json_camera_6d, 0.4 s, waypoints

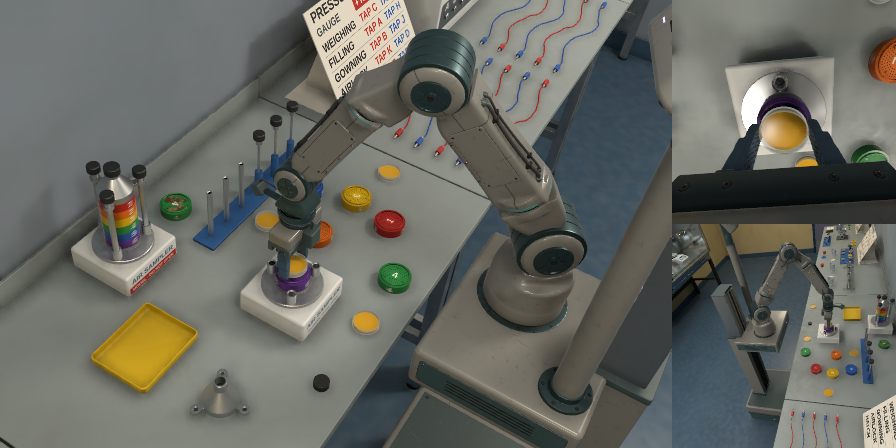R -82 73 1505, -8 70 71, 52 -58 63, 54. Base. Camera 1249, 8 -70 -71
{"arm": {"position": [-0.082, 0.073, 1.505], "rotation": [-0.851, -0.421, 0.313, 0.518, -0.582, 0.627], "gripper": 0.054}, "base": [0.000, 0.000, 0.000]}

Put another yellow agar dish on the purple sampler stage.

{"arm": {"position": [-0.082, 0.078, 1.509], "rotation": [-0.852, -0.421, 0.313, 0.518, -0.582, 0.627], "gripper": 0.050}, "base": [0.000, 0.000, 0.000]}
